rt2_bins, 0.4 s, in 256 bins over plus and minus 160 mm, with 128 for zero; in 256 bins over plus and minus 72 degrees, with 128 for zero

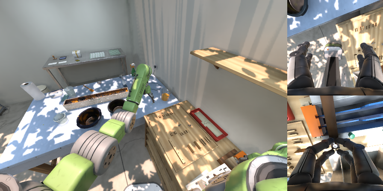R 198 -598 150, 0 0 -100, -98 -22 0, 5, tips 18 -11 147, 18 10 146, -18 12 147, -18 -9 147. L 635 -38 293, 0 0 -100, 0 -100 0, 126, tips 18 74 147, 18 -74 147, -18 -74 147, -18 74 147. Base. Camera 117 -7 832, 73 -4 -68, -6 -100 0

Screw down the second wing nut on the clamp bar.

0 127 128 128 127 128 43 255 128 133 127 128 122 126 128 121 125 128 134 126 128 128 128 128 128 128 0 128 128 128 128 128 128 128 128 128 128 128 128 128 128 128
